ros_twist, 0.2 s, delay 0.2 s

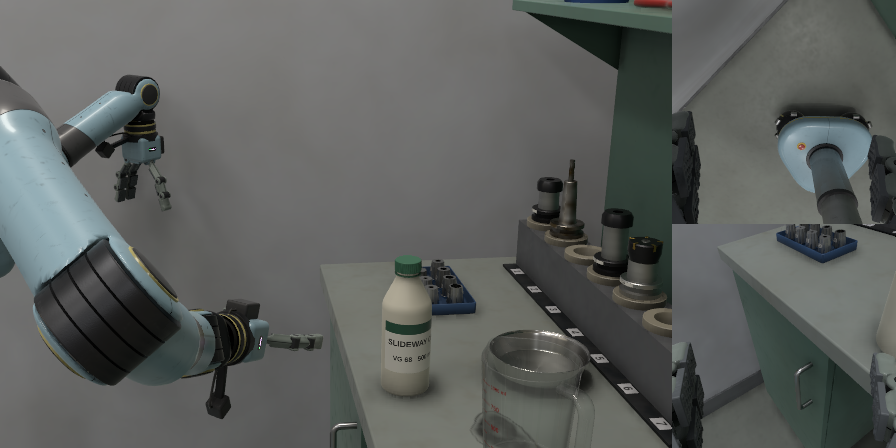R 373 -343 103, 92 23 -32, 22 -97 -5, 104. L 615 241 134, 0 0 -100, 0 -100 0, 104. Camera -439 -1082 599, 75 59 -29, 62 -79 0

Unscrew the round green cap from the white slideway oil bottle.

right_twist: {linear: {x: 0.057, y: -0.106, z: 0.019}, angular: {x: -0.02, y: 0.26, z: -0.59}}
right_gripper: {position: 0.104}
left_twist: {linear: {x: 0.000, y: 0.000, z: 0.000}, angular: {x: 0.00, y: 0.00, z: 0.00}}
left_gripper: {position: 0.104}
